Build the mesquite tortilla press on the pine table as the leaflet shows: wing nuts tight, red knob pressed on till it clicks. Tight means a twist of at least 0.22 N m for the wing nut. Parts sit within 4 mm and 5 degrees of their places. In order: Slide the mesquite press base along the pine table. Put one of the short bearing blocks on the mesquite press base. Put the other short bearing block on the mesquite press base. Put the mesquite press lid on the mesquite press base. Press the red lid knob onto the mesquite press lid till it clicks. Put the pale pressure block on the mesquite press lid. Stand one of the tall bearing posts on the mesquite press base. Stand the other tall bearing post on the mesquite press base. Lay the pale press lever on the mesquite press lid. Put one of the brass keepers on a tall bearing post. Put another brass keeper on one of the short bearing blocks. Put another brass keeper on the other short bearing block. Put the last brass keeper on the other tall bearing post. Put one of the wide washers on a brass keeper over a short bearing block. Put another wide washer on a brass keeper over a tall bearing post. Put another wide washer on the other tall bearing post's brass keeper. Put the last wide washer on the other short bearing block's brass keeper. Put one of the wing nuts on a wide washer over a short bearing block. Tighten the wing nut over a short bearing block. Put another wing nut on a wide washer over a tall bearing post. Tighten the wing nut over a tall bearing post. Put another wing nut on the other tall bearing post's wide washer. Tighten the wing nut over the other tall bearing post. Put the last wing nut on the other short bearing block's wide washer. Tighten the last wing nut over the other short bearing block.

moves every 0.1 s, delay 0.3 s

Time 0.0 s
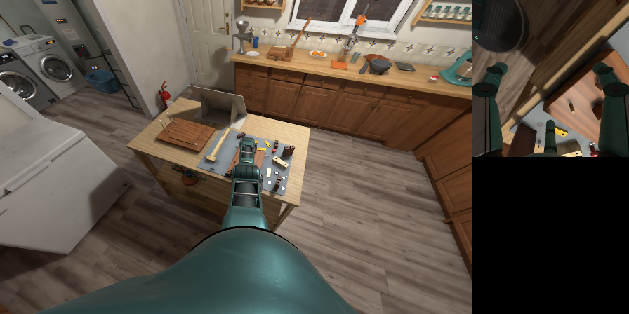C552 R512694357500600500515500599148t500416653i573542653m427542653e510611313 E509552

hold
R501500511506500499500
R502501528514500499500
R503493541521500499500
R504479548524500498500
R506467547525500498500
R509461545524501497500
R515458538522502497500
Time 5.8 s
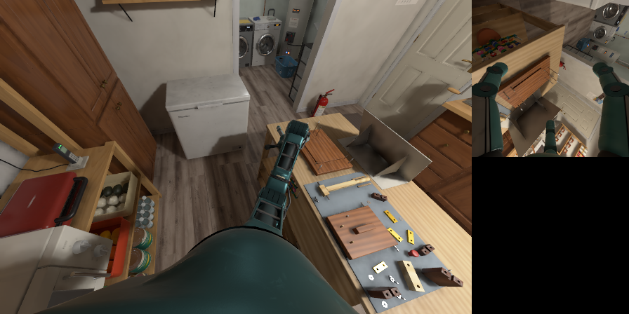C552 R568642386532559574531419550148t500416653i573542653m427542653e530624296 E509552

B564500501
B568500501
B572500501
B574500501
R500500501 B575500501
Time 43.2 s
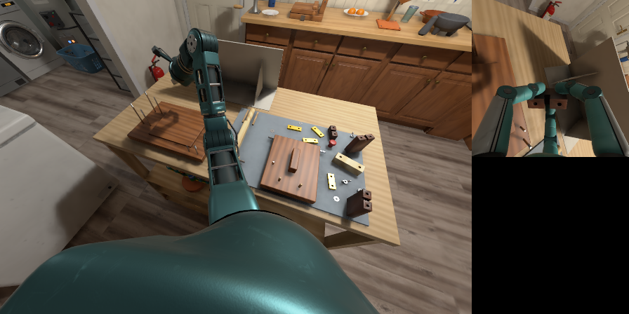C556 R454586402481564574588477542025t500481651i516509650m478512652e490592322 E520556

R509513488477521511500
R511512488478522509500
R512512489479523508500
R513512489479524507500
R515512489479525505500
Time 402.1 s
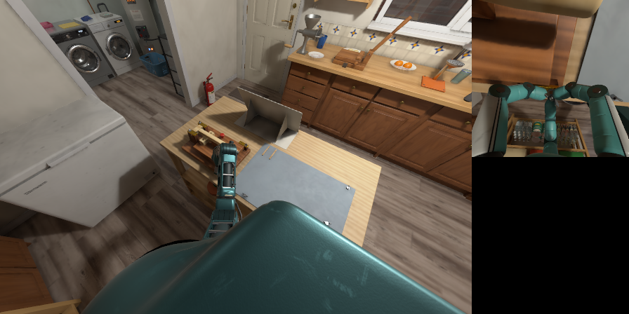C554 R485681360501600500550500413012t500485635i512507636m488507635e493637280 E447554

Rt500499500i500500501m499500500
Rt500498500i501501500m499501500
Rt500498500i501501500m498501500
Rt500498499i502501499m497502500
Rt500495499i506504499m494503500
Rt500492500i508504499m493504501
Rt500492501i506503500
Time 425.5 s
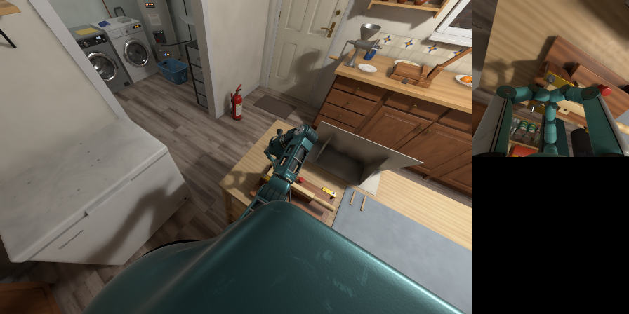C554 R549658357500600500580500439006t500491637i505503637m483510636e528619293 E447554

hold
R489494504
R477490509
R463497515
R455511518
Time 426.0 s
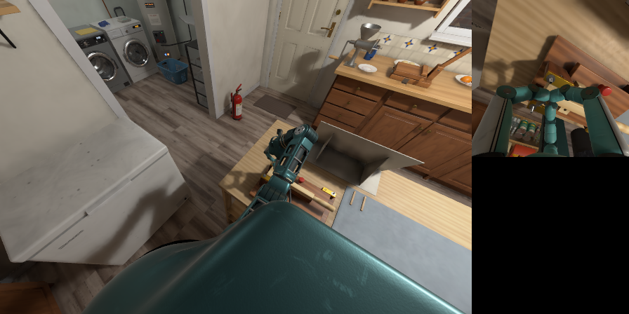C554 R549659356500600500580500439006t500491637i505503637m483510636e528619292 E447554

R455527517
R461538514
R471547509
R480551507
R488550503
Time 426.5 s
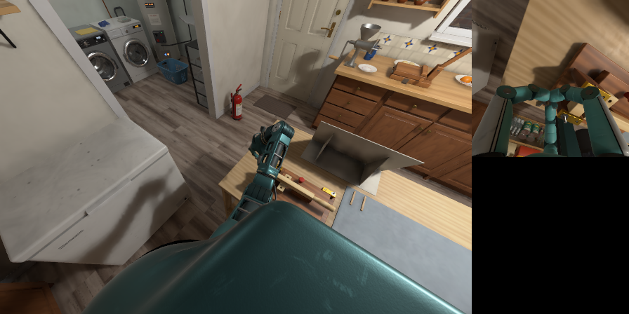C554 R529664364500600499580500439006t500491637i505503637m483510636e519621295 E447554

R494542502
R498525500
R500509500
hold
hold
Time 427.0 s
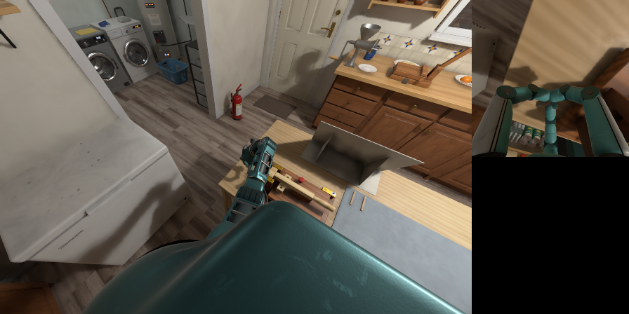C554 R521687367500600499580500439006t500491637i505503637m483510636e513624294 E447554

R501511500
R501523501
R501524501
R501516501501500500500
R500510500
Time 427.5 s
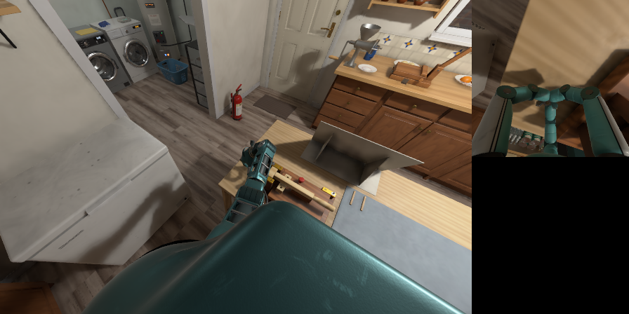C554 R521691367500600500580500439006t500491637i505503637m483510636e513624295 E447554

R500507500
hold
R500501500
hold
hold
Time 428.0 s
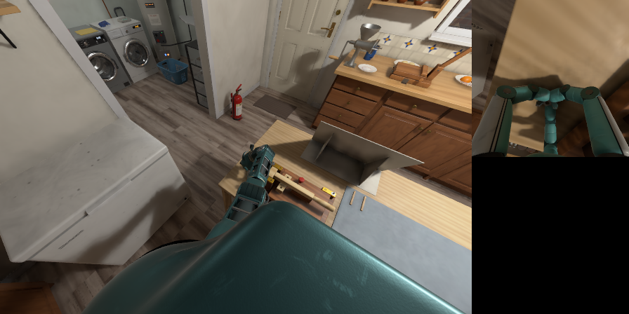C554 R521698367500600500580501439006t500491637i504503637m483510636e514622297 E447554

Rt500502499i498499498m502499499
R500500500t500501500i499500500m501500500
Rt500499500i501500500m499500500
R500500500t500498500i501501500m498501500
Rt500497500i502501500
Rt500497500i503502500m497501500
Rt500489501i511506500m493504500
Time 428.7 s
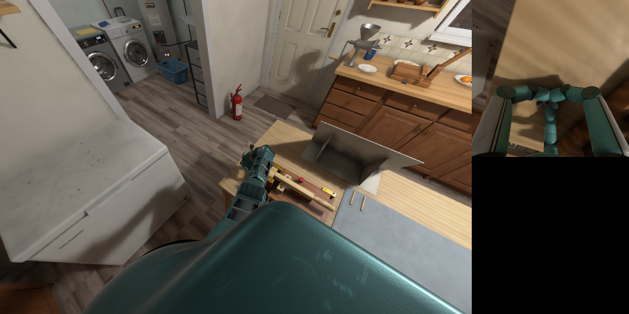C554 R521698367500600501580501439008t500490637i505503637m482511636e514622297 E447554

Rt500482500i517510500m488507506
Rt500480500m490506505
Rt500486499m494504504
Rt500499499m494503502
Rt500505500m494503503
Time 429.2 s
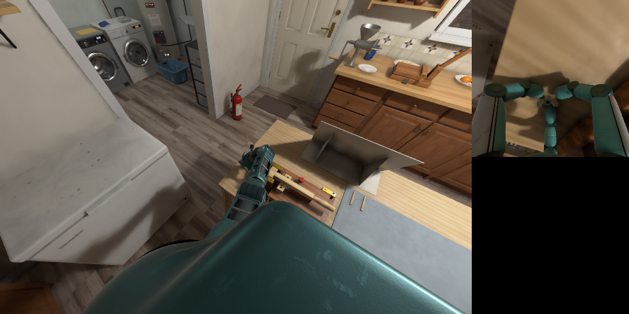C554 R521698367500600501580501439033t500475637i518510637m475515638e514622297 E447554

Rm494504503
Rm494504503
Rm493504503
hold
Rm493504504
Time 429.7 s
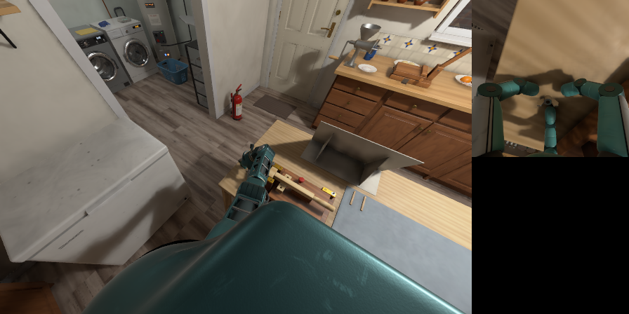C554 R521698368500600501580501439042t500472637i524514637m472516639e514621297 E447554

hold
hold
hold
hold
hold
Rm494504504
hold
hold
hold
hold
hold
hold
Rm493504504
hold
hold
Rm493504503
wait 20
R499503497
hold
hold
Rm495503502
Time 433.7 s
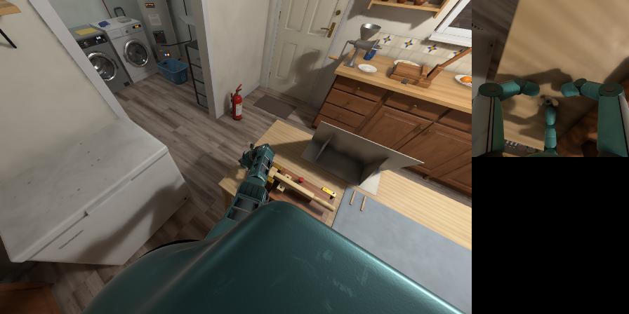C554 R521697368500600500580501439044t500472637i524514637m469518640e514621297 E447554

hold
Rm496502502
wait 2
R500501498t500503500i497498500m505497497
R500499498m510494497
R500496499t500505497i493496496m509495496
R499494500t500511493i484491489m516491490
R499496499500501500500t500500501i501501500m503498499
R497498498500502500500t500500501i499499500m506497497
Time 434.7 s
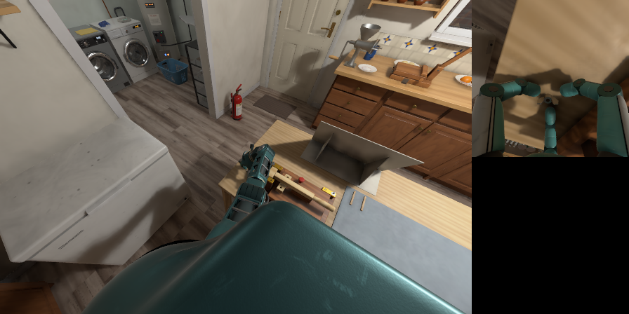C554 R521697367500600500580500440038t500474637i522513637m472516639e514622296 E447554

R496499497500504500500t500494504i509505506m496503504
R496499496500504500500
R498500497500503500500
hold
R500500500
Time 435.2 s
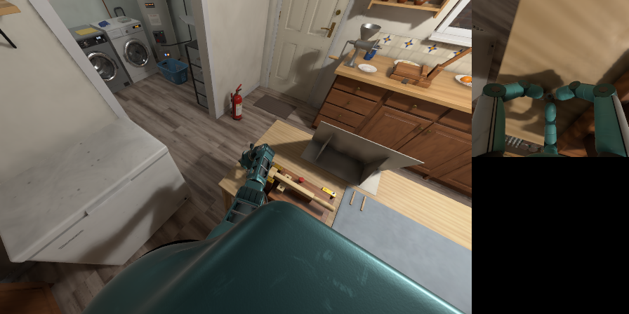C554 R520695366500600501578501437024t500478635i517510634m483510634e512625294 E447554

hold
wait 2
R500504500499499500500
R500508499499498500500
R500508500
R501507500
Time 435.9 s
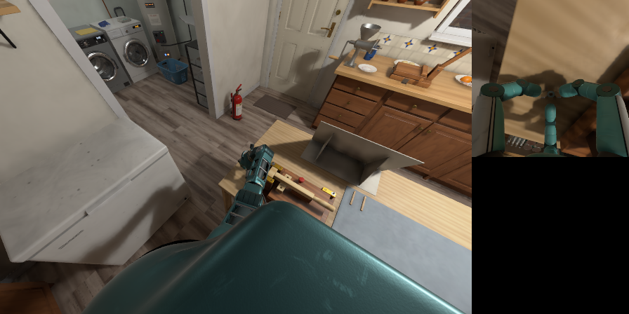C554 R520695366500600501576501435032t500475637i521512637m479512637e512626292 E447554

hold
hold
hold
Rt500506500i496498500m504497500
hold
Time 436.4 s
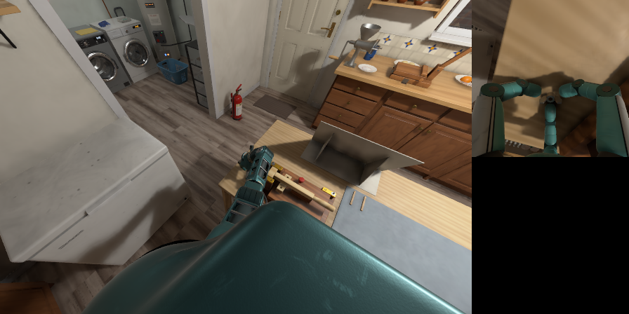C554 R520698366500600500577500437032t500475637i521512636m479512637e512625294 E447554

Ri496498500m504497500
Rt500503500i496498500m504498500
R499501500t500503500i496498500m504498500
Rt500503500i496498500m504498500
Rt500504500i496498500m504498500
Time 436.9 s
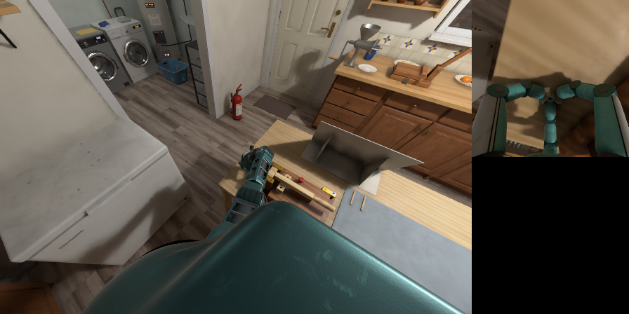C554 R520698366500600500577500436022t500481636i517510636m483510636e512625294 E447554

R500501500t500504500i496498500m504498500
Rt500499500i496498500m499500500
Ri496498500
Ri495497500
Rt500503499i498499498m503498498
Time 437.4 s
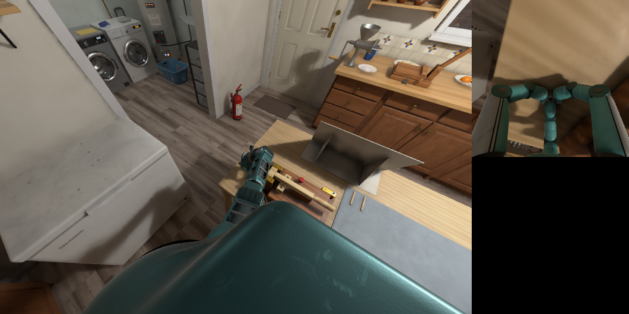C554 R520698366500600500577500436012t500486637i512507637m487507637e512625294 E447554

Rt500505498i498499497m506497497
hold
R500499500
R500495500
R500487501
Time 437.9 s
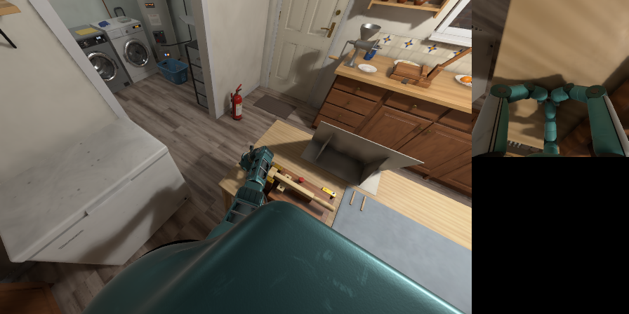C554 R520699366500600500577500436010t500486636i509505635m487507636e512625294 E447554

R500478500
R500471500
R500468500
R500474500
R500487500
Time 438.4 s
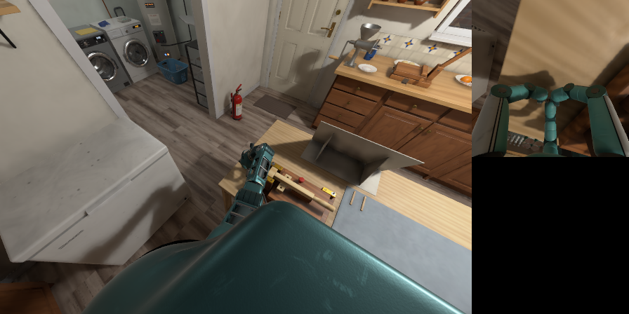C554 R520692365500600500577500437009t500486636i509505634m487507636e512626293 E447554

R500497500
hold
hold
R503482499
R508463498i499500500m505498497
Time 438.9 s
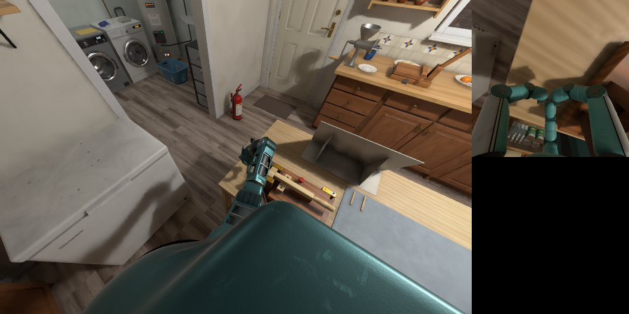C554 R520684366500600500577500436009t500486636i509505634m487507636e512627292 E447554

R521452495500499500500
R533453491
R546461487500498500500
R552472484500498500500
R548484484500498500500m506498497
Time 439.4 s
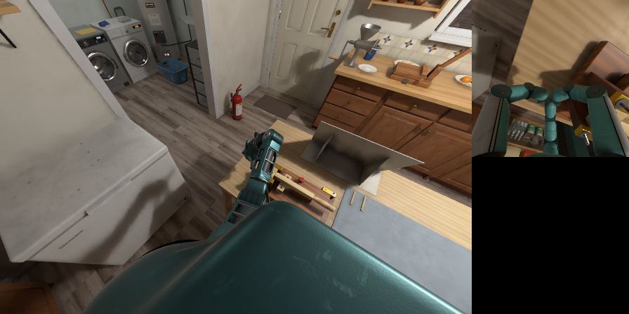C554 R526669364500600500578500437010t500486636i509505635m487507636e514625293 E447554

R538491487m506498497
R521497492499499500500m506498497
Rm506499497
Rm506499497
Rm506499497
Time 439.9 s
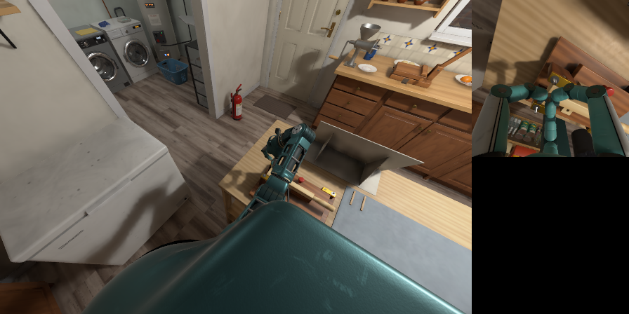C554 R548658357500600501579501439009t500486636i509505635m487507636e527619293 E447554

Rm506499497
Rm506499497
R502502504m506499497
R504505511m506499497
R504508513m506499497
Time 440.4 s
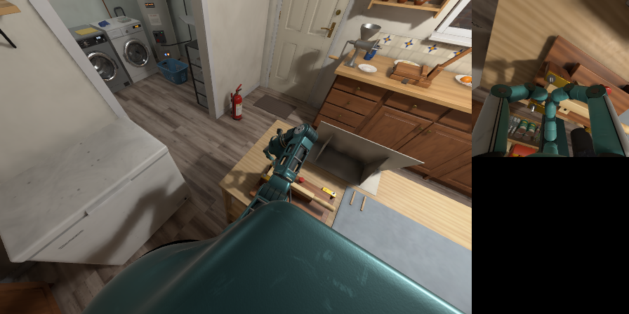C554 R549658357500600500580500440009t500486636i509505635m487507636e528618293 E447554

R502511507m506499497
R501511502m506499496
R501510499m506499496
R500506499501500499500m506499497
R500503499m506499497
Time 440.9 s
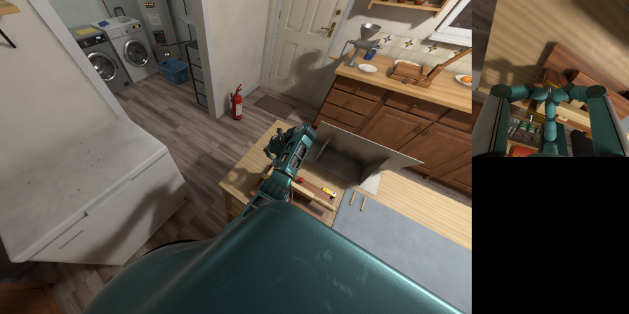C554 R550662361500600499580500440009t500486636i509505635m488507636e529615295 E447554

Rm506499497
Rm506499497
Rm506499497
R500499499m506499497
R500494499m506499497
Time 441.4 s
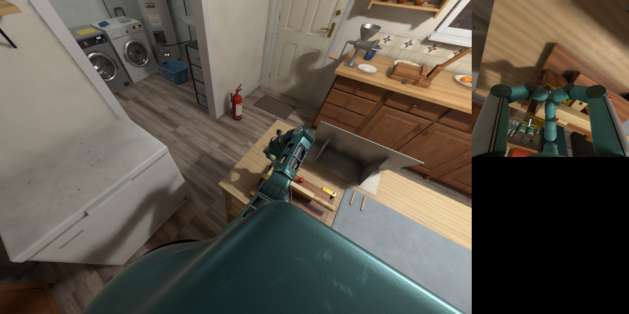C554 R550664361501600501580500440009t500486635i509505635m488507635e529616295 E447554

R500492500m506499497
R500494500m506499497
Rm506499497
Rm506499497
Rm506499497
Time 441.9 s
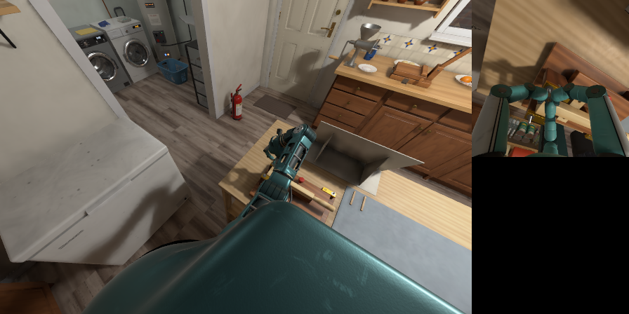C554 R550662361500600500580500440009t500486636i509505635m487507636e529616295 E447554

R499496496m506499497
R496490489m506499497
R495489488500500501500m506499497
R496494492m506499497
Rm506499497
Rm506499497
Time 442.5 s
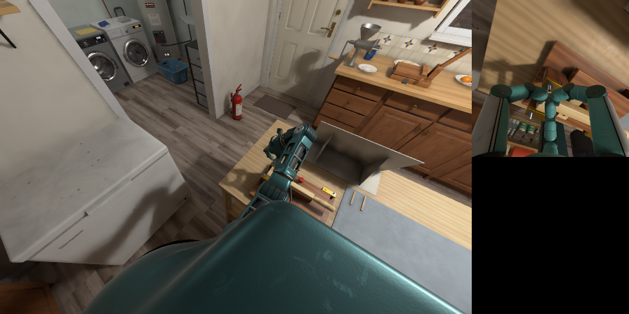C554 R549660359501600500580500440009t500486636i509505635m487507636e528617294 E447554

Rm506499497
Ri498499500m506499497
R501500501m506499497
R503503506m506499497
R506508512499500499500m506499497
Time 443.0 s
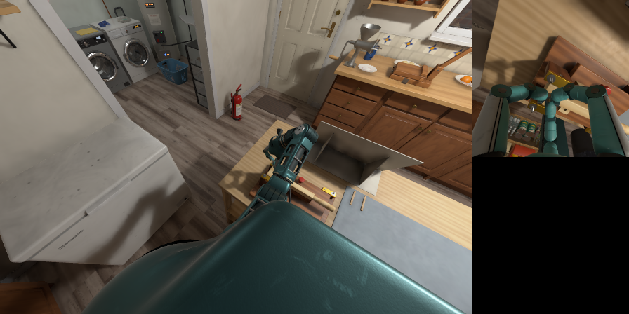C554 R549658357500600500580501440009t500486636i509505635m487507636e528619293 E447554

R504511510m506499497
R502511505m506499497
R500510500m506499497
R500508499501500500500m506499497
Rm506499497
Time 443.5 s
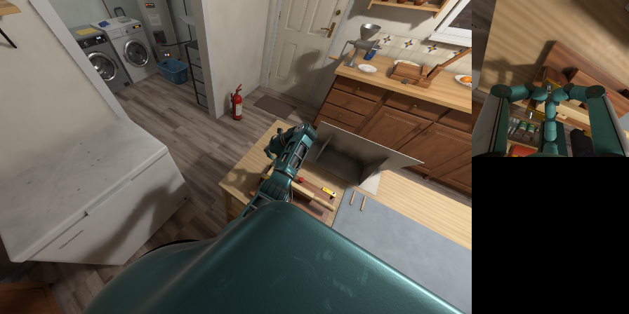C554 R550661360500600499580499440009t500486636i509505636m487507636e529615295 E447554

R500503499m506499497
Rt500502499m506499497
Rm506499497
Rm506499497
Ri498500499m506499497
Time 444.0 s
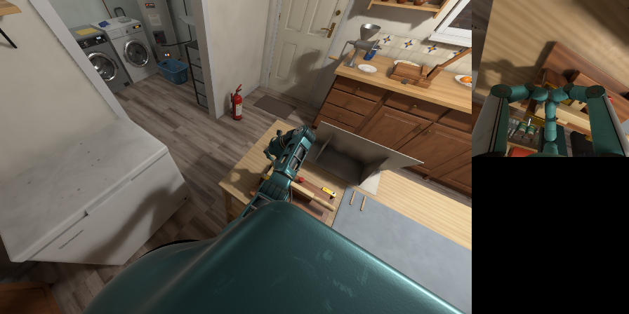C554 R550664360500600500580500440009t500486636i509505636m487507636e529616295 E447554

R500500500i499500499m505499497
R500503501m505499497
R500505501i499500499m505499497
R500505500m505499497
R500504500500506500500i498500499m506499497
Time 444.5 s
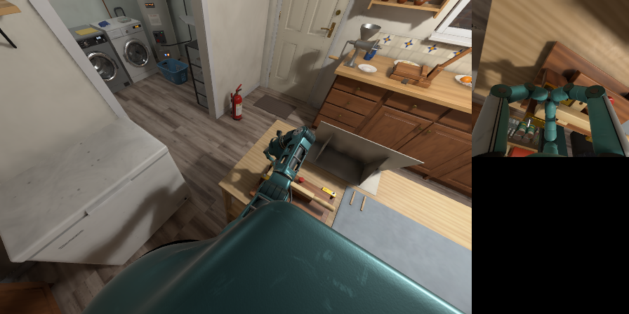C554 R550665360500600500580500440009t500486636i509505636m487507636e529616295 E447554

R500503500500516500500i499500499m505499497
R500501500500524500500t500501499m504499498
R500501500500527500500m505499498
R500501500500528500500t500502499i499500499m506499497
R500500500500528500500i498500499m506498497
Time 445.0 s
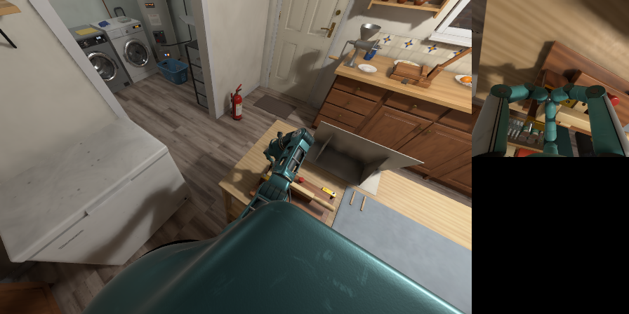C554 R550667360500600500573500432010t500486636i509505635m487508636e528618294 E447554

R500500500500528500500m506498497
R499500500500527500500m506498497
R499500500500521500500i498500499m506499497
R500500500500511500500m506499497
Rm506499497
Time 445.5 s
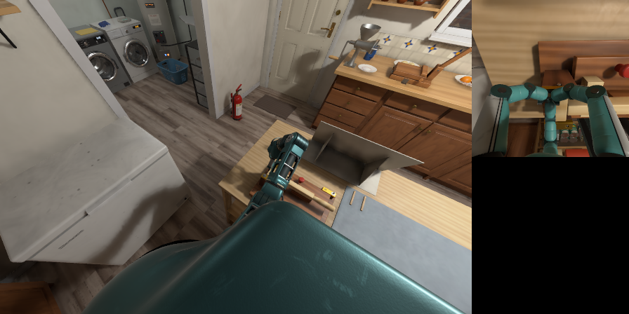C554 R550667360500600499532500405010t500486636i509505635m487508636e523625289 E447554

Rm506499497
Ri499500500m504499498
Rt500501500m502500499
Rt500500499m501500500
Rt500499500i501500500m499500500
Rt500498500i502501500m499501500
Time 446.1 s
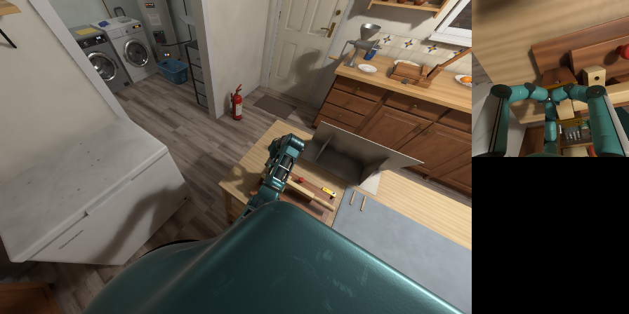C554 R550666360499600500514500401010t500486636i509505636m487508636e521627288 E447554

Rt500497500i503502500m498501500
Rt500497500i503502500m497501500
Rt500492500i509505500m492505500
Rt500487502i513508501m488507500
Rt500485504i517510505m486508506
Rt500485509i517510512m485509513
Rt500483514i517510515m484509515
R499501500t500482511i517510512m484509509
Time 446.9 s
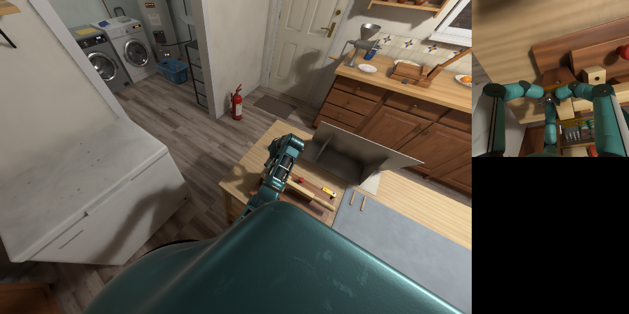C554 R550667360499600499514500401030t500476636i518511636m479512636e521627287 E447554

Rt500487506i522513510m491505504
Ri524514507
Ri526515505
Rt500499500i527516504
R504508498i529517503
